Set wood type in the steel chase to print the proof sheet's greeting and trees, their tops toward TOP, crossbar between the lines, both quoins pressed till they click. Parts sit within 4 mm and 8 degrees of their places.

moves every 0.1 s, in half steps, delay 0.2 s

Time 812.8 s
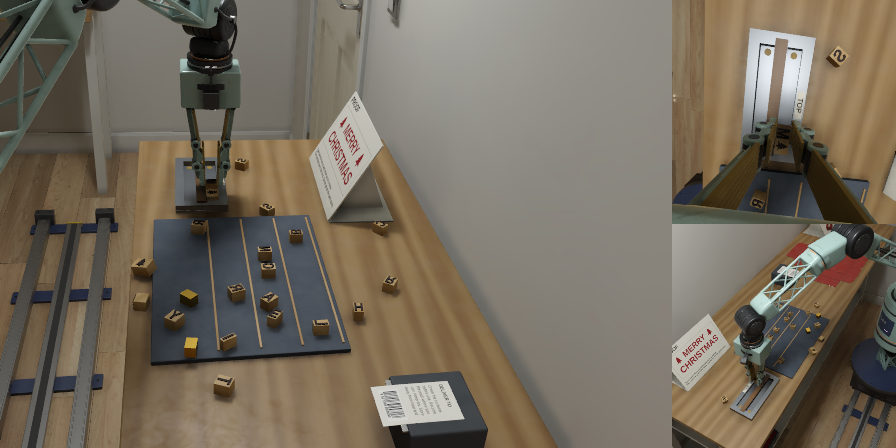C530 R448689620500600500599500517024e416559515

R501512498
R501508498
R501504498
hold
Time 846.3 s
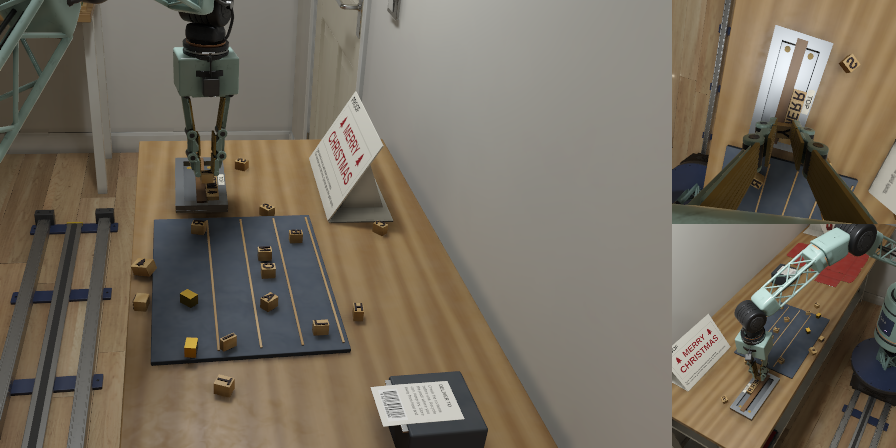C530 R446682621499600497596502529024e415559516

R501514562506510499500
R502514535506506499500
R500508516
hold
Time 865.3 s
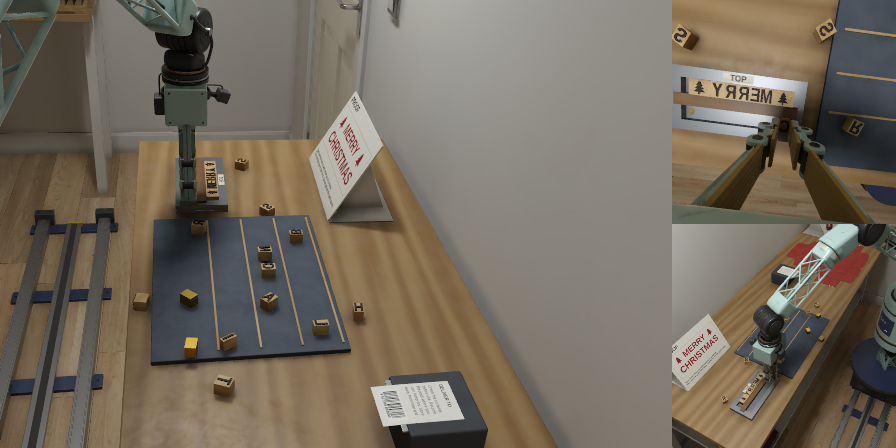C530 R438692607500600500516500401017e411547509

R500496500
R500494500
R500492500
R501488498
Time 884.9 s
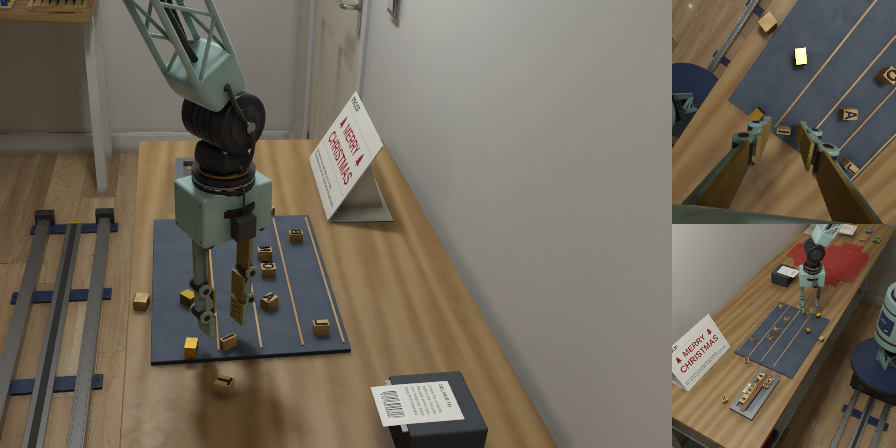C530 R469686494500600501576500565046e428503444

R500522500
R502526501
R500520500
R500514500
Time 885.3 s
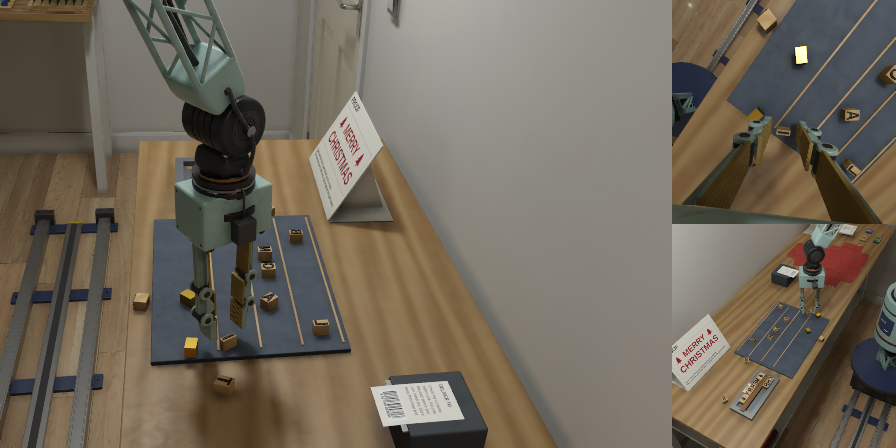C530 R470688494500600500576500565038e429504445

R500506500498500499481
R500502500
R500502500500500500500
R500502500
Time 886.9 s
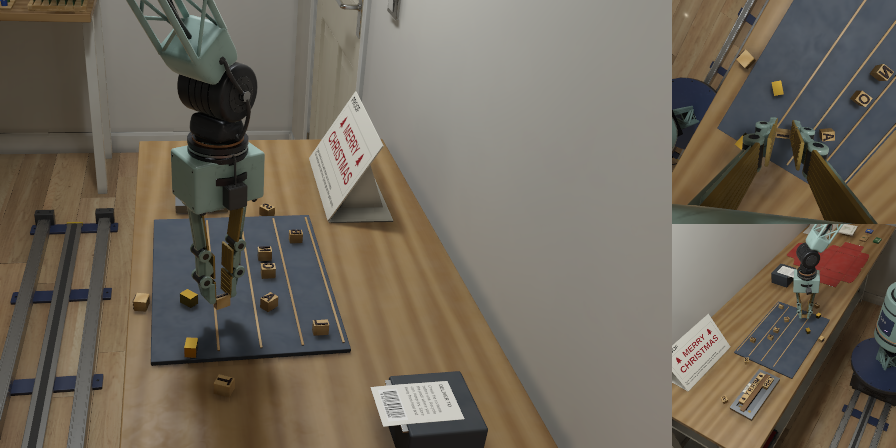C530 R465683513500600498581501558024e424506453

R463502640507516501500
R464502643506516502500
R465502644506516502500
R464502643504516501500
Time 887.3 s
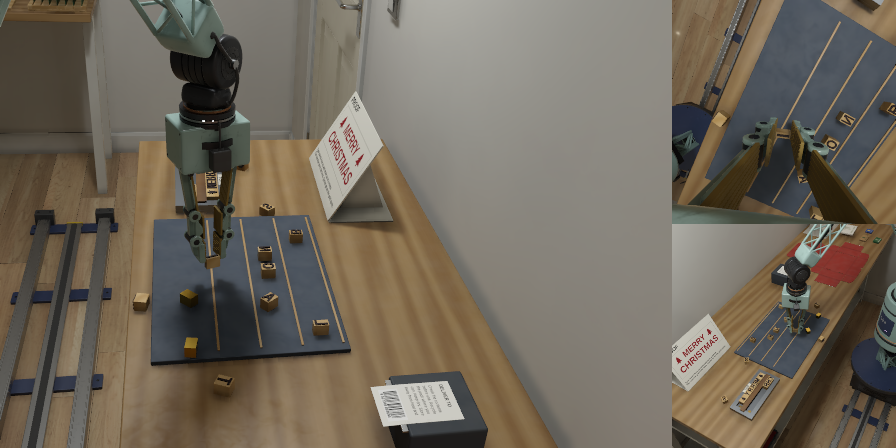C530 R457683542501600497587501549024e420514470

R465502642506516499500
R465504642506516499500
R465504642507516501500
R465504642507516501500
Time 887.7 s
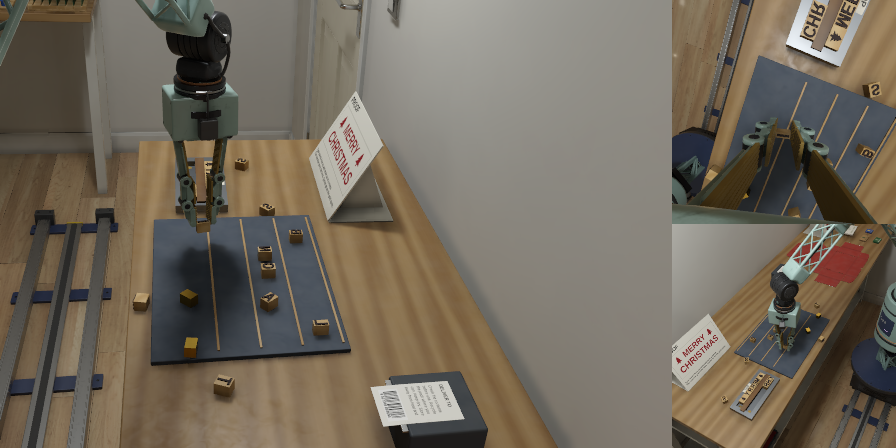C530 R449682571500600497593501538024e416525486

R465504642506516499500
R465504642506516499500
R469508630506516499500
R474510611507514501500
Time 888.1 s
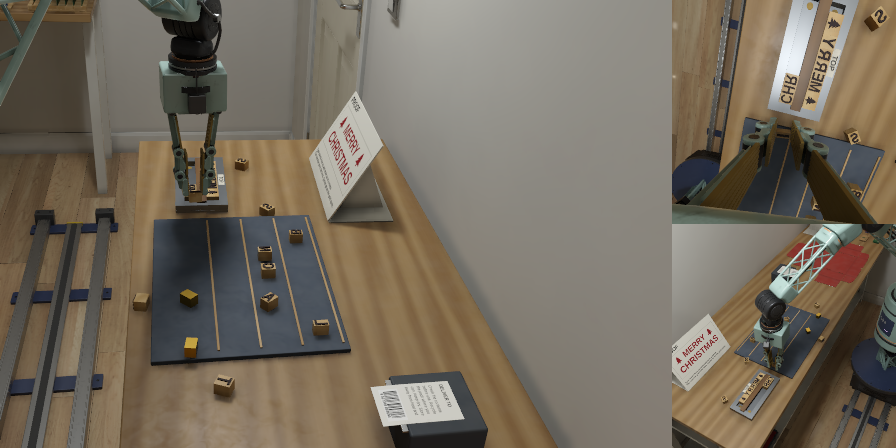C530 R442682600500600497596501527024e412541503

R482514576507508501500
R490512541507504501500
R497508516
hold
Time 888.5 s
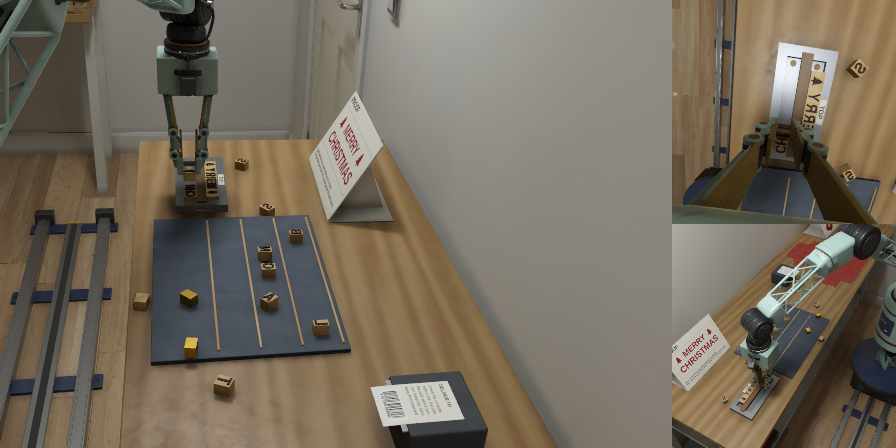C530 R436683621500600497598501518024e409558517

hold
R502500501500500500500
hold
hold
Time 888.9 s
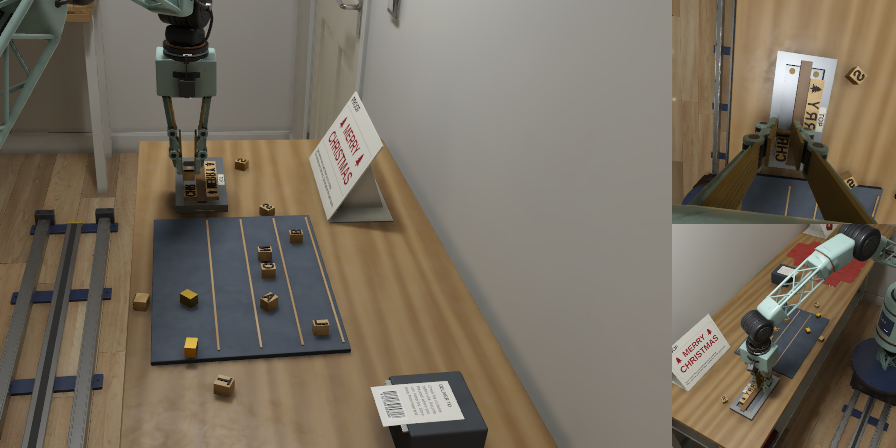C530 R435685624500600500599500517024e409558517

R500510500
R500518500
R500520500
R501512498
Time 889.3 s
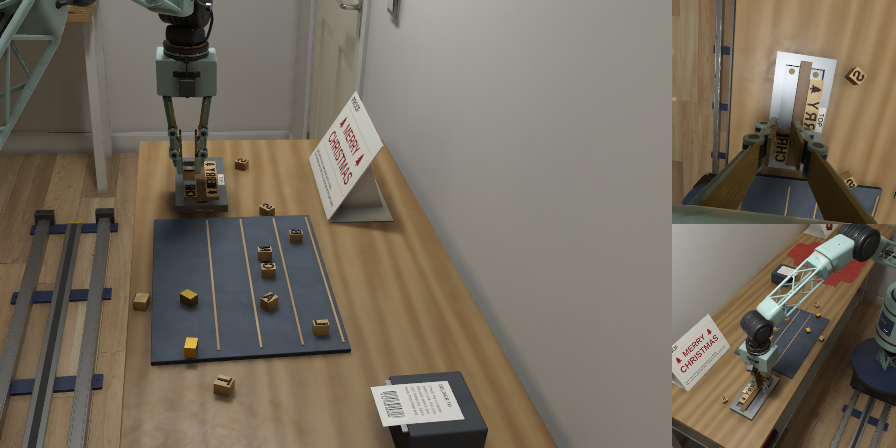C530 R435685624500600500599500517024e409559517

R504506495
R507504495
R507504495
R504506495
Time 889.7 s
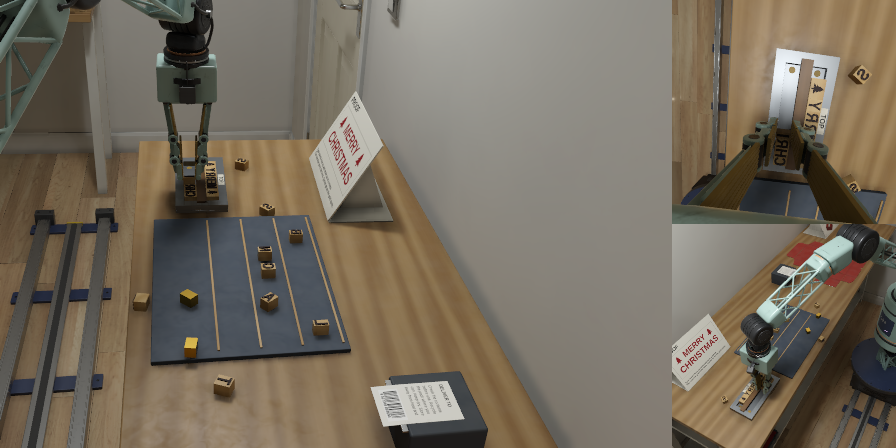C530 R436688624500600500599500517024e410560518

R502510494
R501514496
R498512499
R500508500
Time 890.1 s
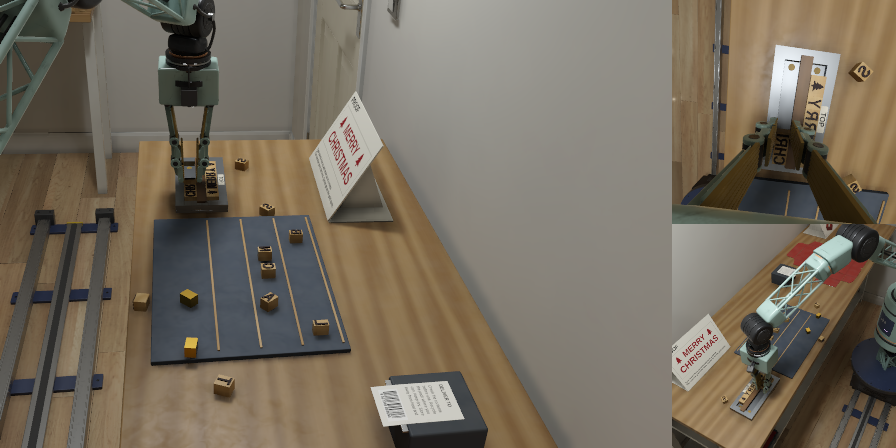C530 R436689623499600500599501517024e410559517

hold
R500502500
hold
hold
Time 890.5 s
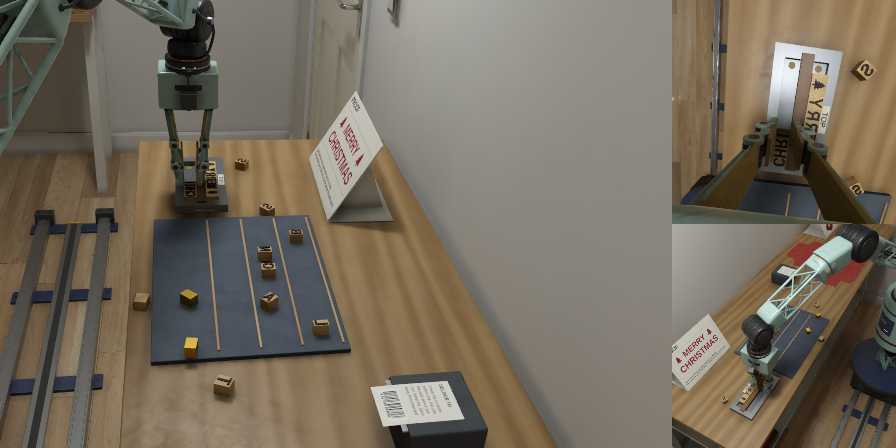C530 R436691623500600500599500517024e410560518

R500498500500500500514
R500498500500500500508
R500496500
R500494500
R500490500
R503488500
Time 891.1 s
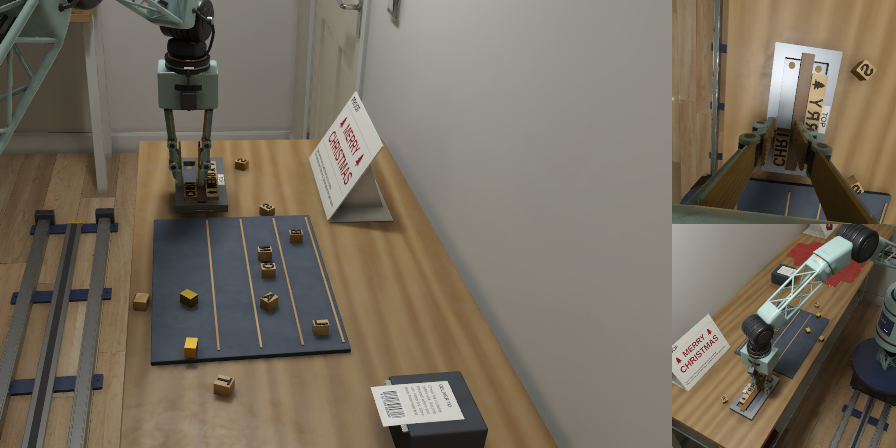C530 R436691623500600500599500517033e410560518

R515484494500508500500
R533482485500520500513
R568484470500540500500
R601492458500558500500
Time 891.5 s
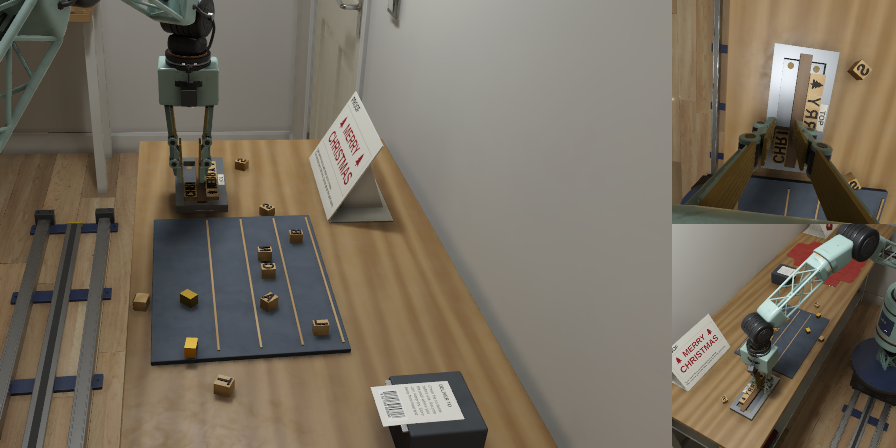C530 R437689622500600500599500515033e411559517

R628498447500570500500
R634502444499576502500
R627502446500572500500
R609506455500562500500
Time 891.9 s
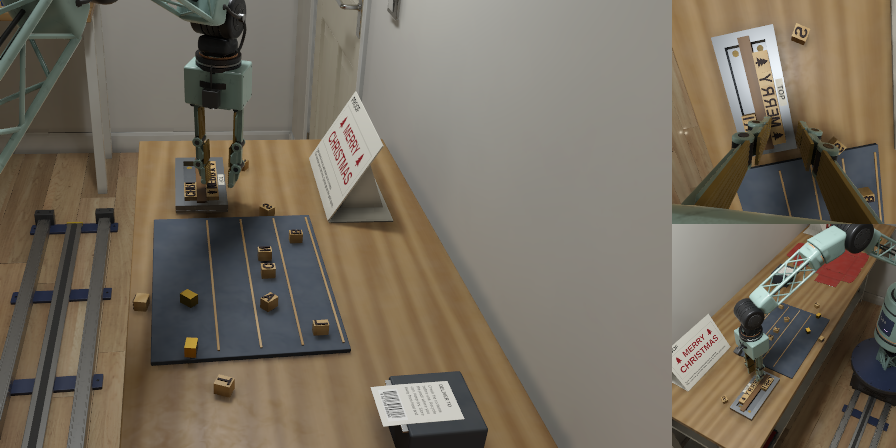C530 R456686615500600500597500477046e421556512

R575508468498542499500
R542510483498524499500
R512508494498508496500
R503502500
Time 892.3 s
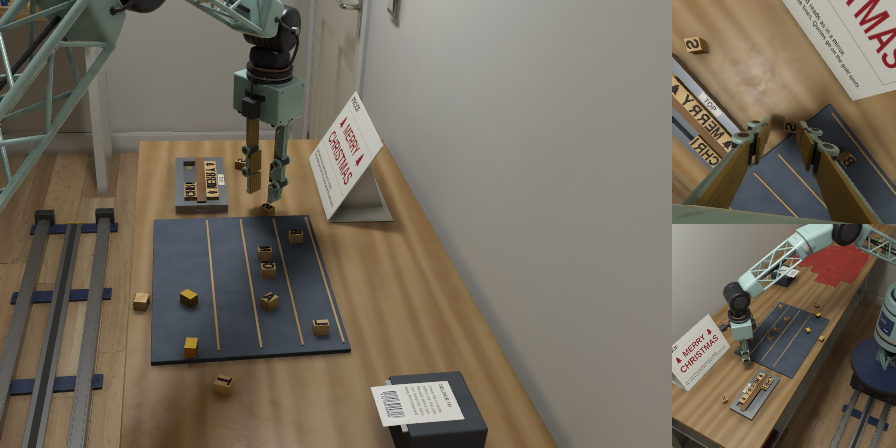C530 R479687605498600501578502437046e434556507

hold
hold
R497512500500500500491
R497524500
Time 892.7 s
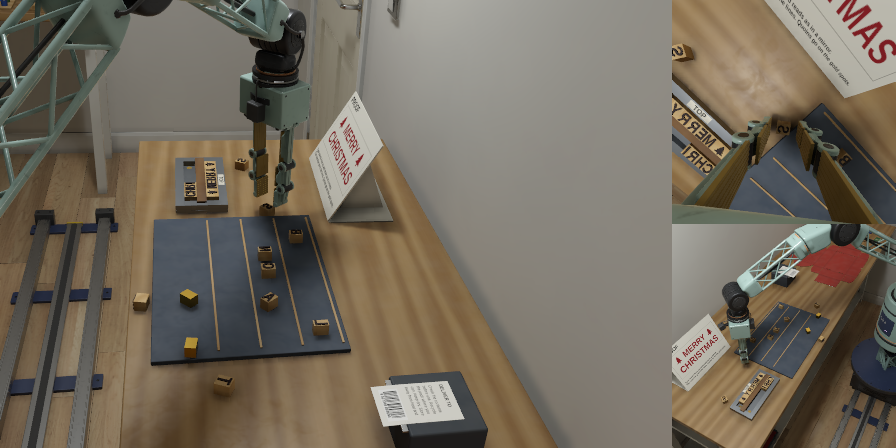C530 R481688605500600500575500434046e435557507

R500528500
R500520500
R502510501
R500506500501500498481
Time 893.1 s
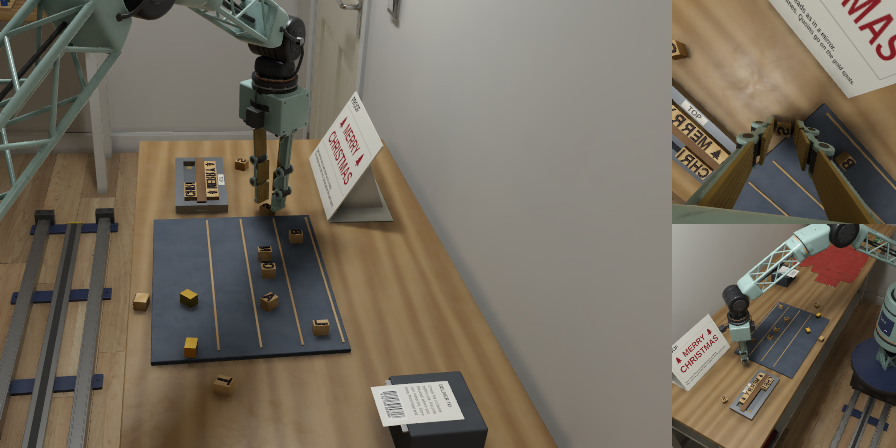C530 R481692605499600500575500434037e435558508

R500502500
R500502500
R500502500
hold
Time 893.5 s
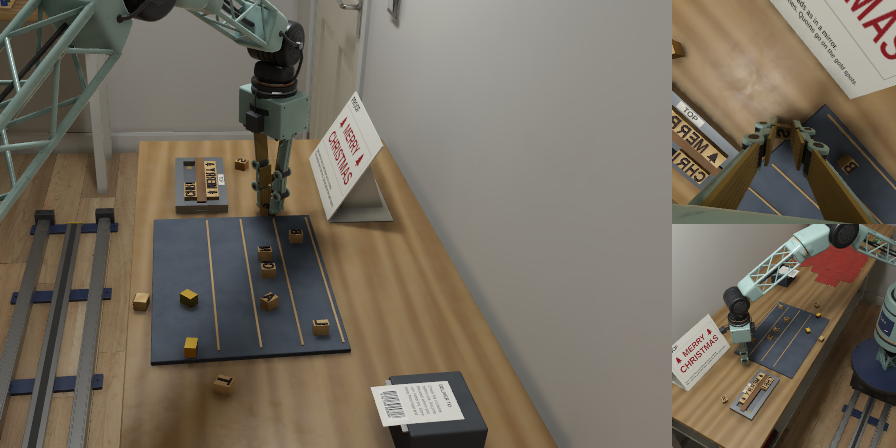C530 R481694605500600500575500434025e435559508

hold
R500490500500500500490
R497478500
R493458502500496500500
R482450509500490500500
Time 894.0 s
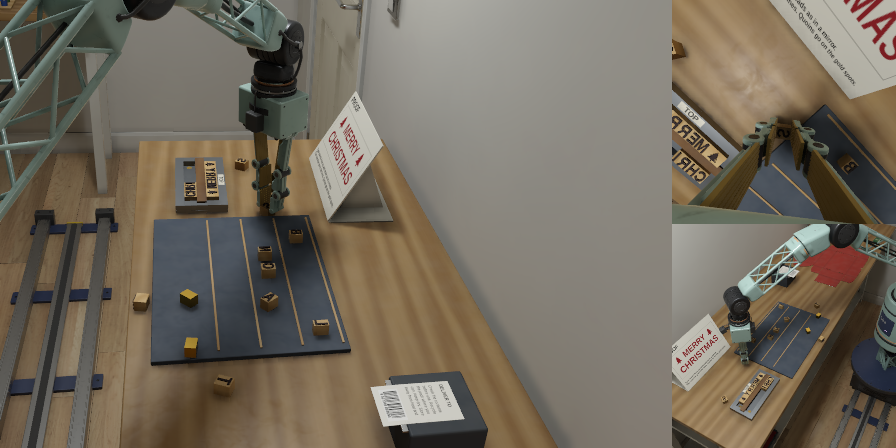C530 R481693605500600500575500434024e435558508

R455456523499474502500
R427474539497460500500
R403490550498446499500
R388498556498438499500
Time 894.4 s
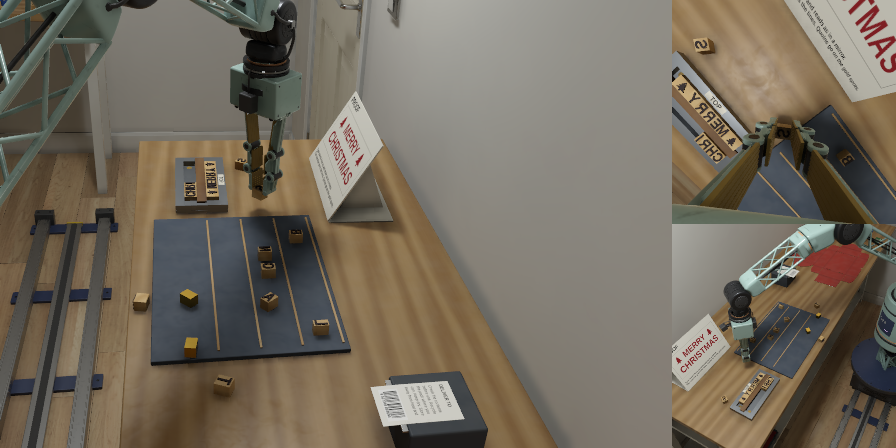C530 R474684608500600501583501444024e432554506

R384500557500436500500
R385502559500438503500
R397506550500444503500
R413508543502452501500
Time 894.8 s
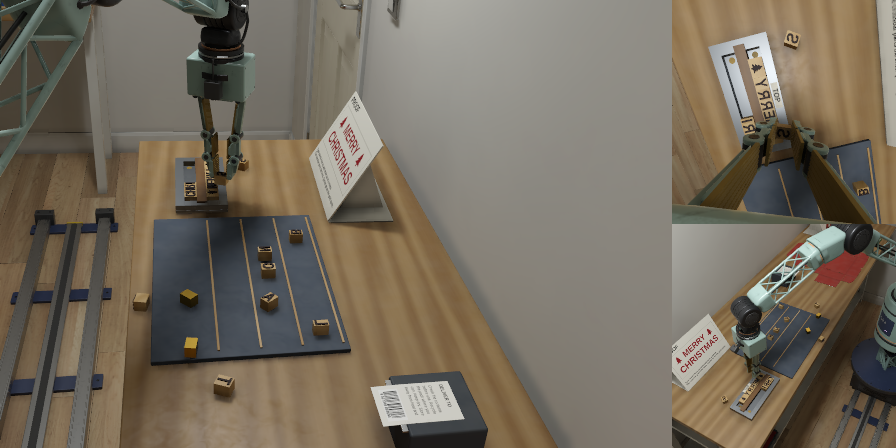C530 R451683619501600499599499485024e419557513

R442508530503468503500
R470510514503482503500
R492508504
hold
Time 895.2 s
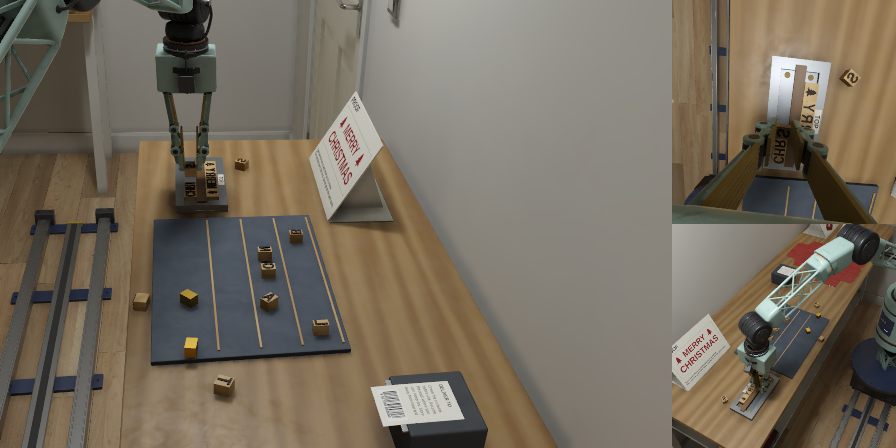C530 R435684627501600499599499515024e409561519

hold
R500502500
hold
hold
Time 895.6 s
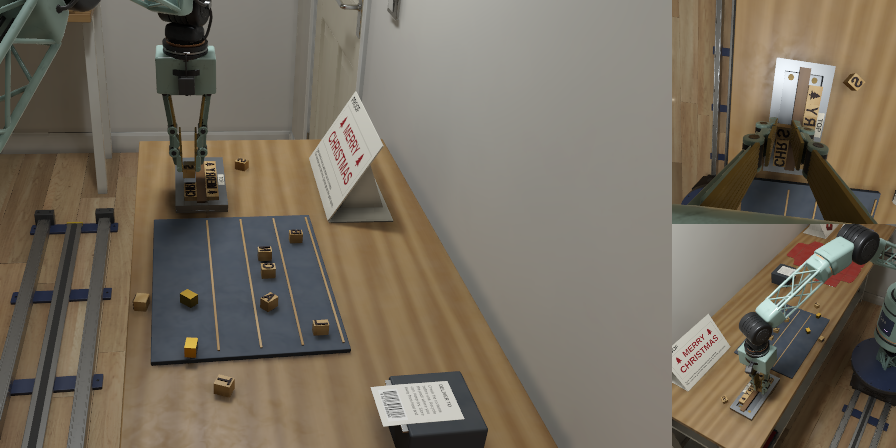C530 R435685627500600500599500517024e409561518

R500508500
R500518500
R500520500
R501514498
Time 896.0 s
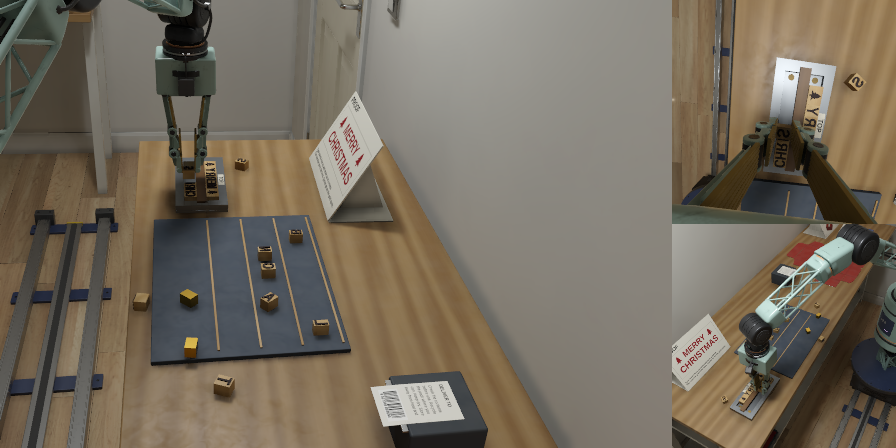C530 R435686627500600500599500517024e409561519

R504504498
R507502495
R507502495
R504506495
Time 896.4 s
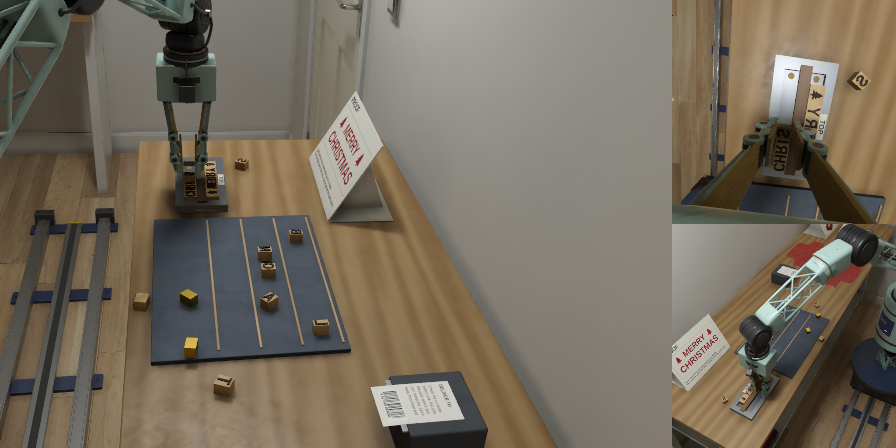C530 R435689627500600500599500517024e409562519

R501510496
R499514494
R500510497
R498506499
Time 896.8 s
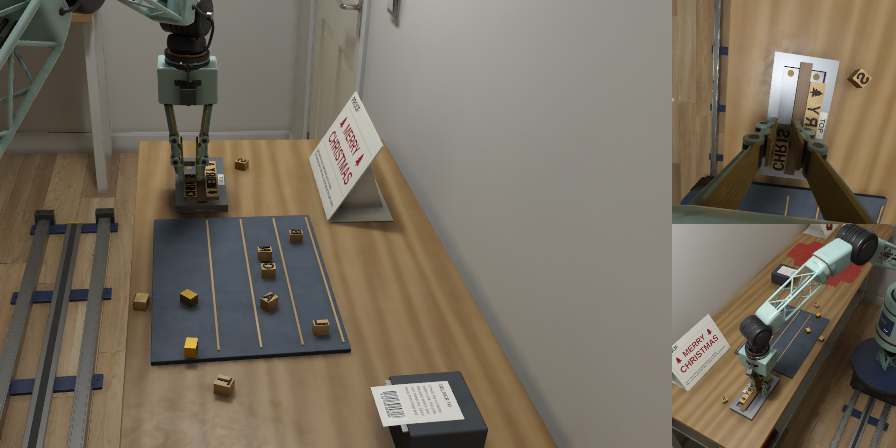C530 R436690626500600500599500517024e410562519

hold
R500502500
hold
hold
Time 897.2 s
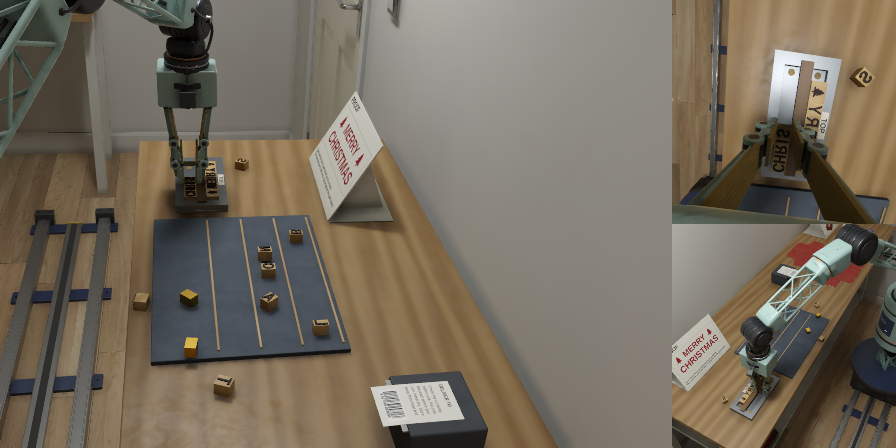C530 R435691625500600500599500517024e410562519

R500498500500500500515
R500498500500500500508
R500496500
R500494500
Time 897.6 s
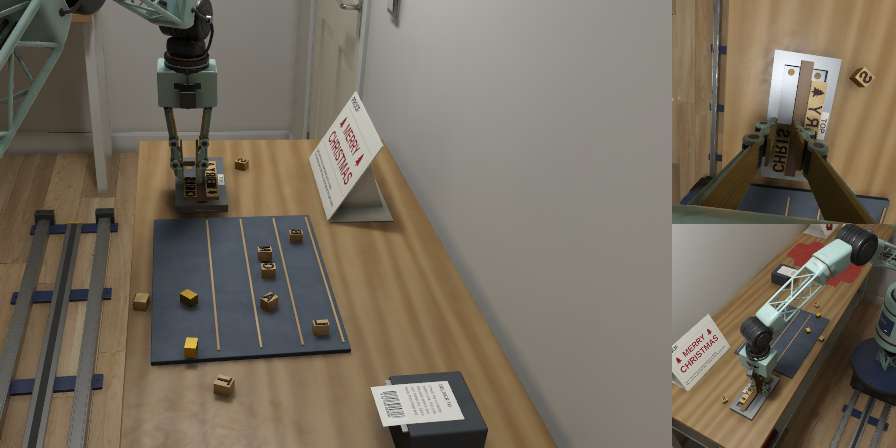C530 R436691625500600500599500517030e410562519

R500492500
R500490497
R502486488
R507480472500502500513
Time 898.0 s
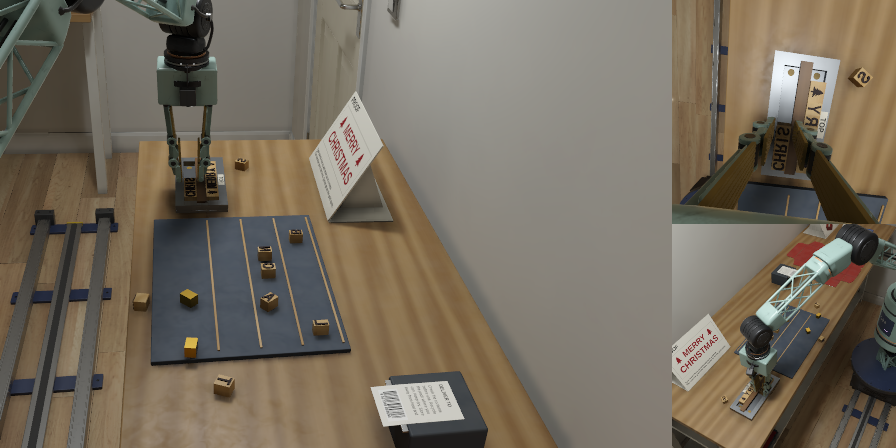C530 R436690625500600500599500517033e410561519

R515484440500506500500
R522490407499508502500
R526494379499510502500
R530496367499510502500
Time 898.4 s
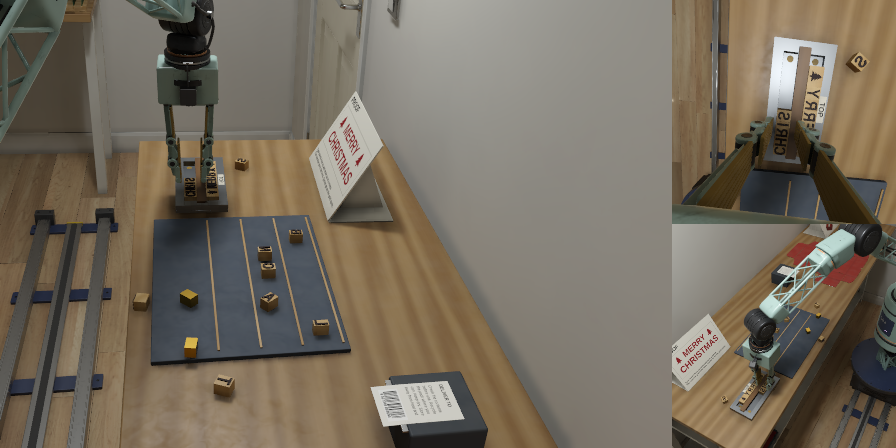C530 R438687617500600500599499514045e410555514

R533496362497510500500
R531498363497510500500
R531498363494512501500
R531498363494512501500
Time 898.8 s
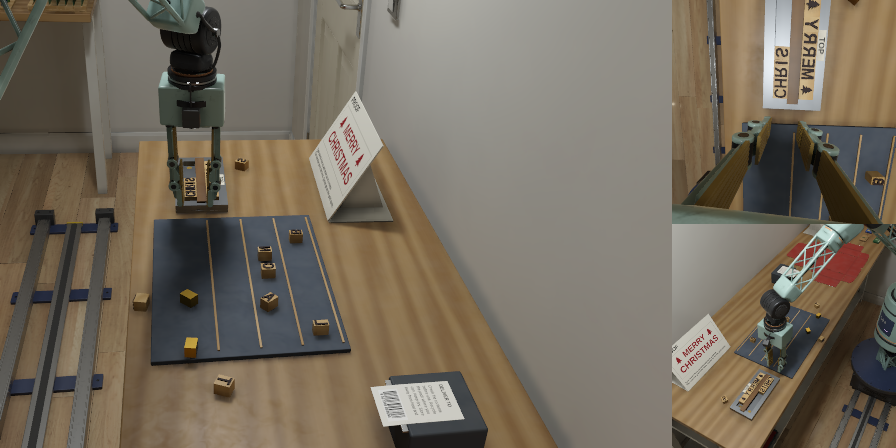C530 R444687590500600502600500507046e414536498

R533500364494510501500
R533498362494510501500
R533498362494512501500
R531498363494512501500
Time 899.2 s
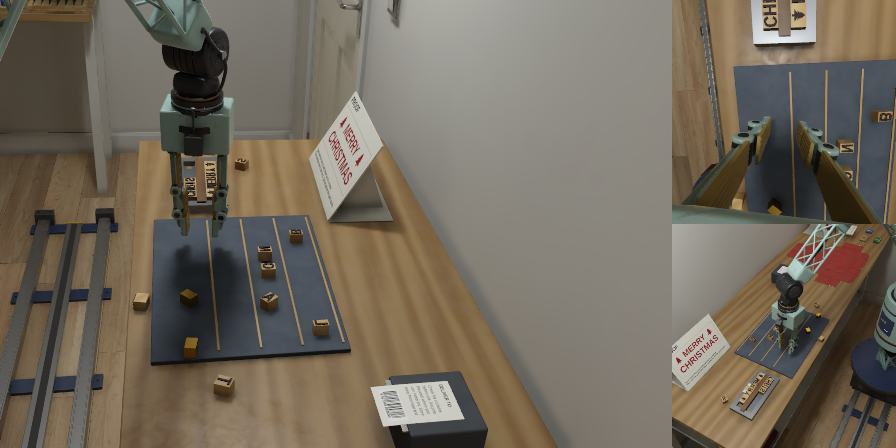C530 R451687561500600503600500499046e417522482

R533500364494510501500
R533500364493510499500
R533500364493510499500
R531500363494512501500
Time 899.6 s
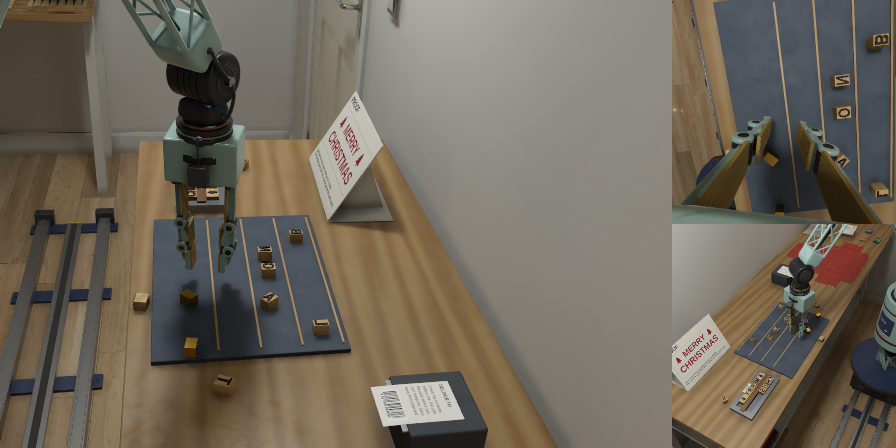C530 R458686533500600503600500491046e421512466

R533500364494512501500
R533500364494510501500
R533500364493510499500
R532500366493512499500
